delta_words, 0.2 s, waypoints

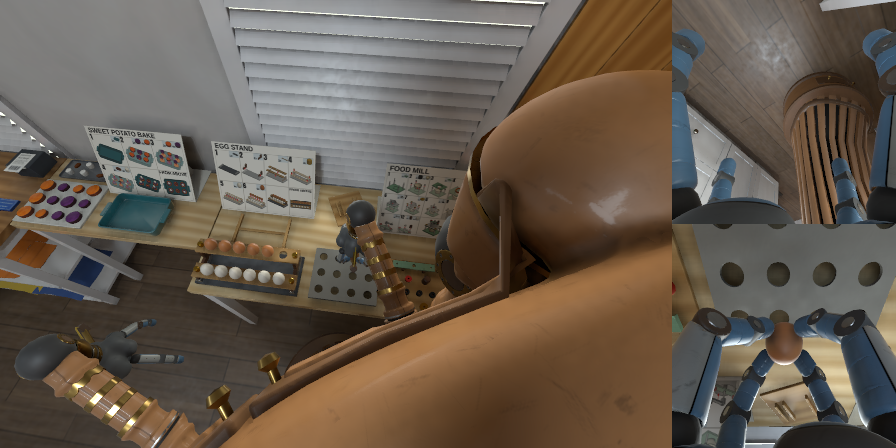R 67 891 392, -1 100 3, -61 -2 79, 37, tips 0 -28 178, 28 0 178, 0 29 178, -28 0 178. L -570 860 33, 0 100 0, -7 0 100, 195, tips 0 110 179, 110 0 179, 0 -110 179, -110 0 179. Base. Camera 991, 0 86 50, 100 0 0

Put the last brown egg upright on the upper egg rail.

R left 46 up 17 near 2 tipaway 1 tipleft 1 close 15t500505498i490500496m500491496r510500496 L right 0 B500500500
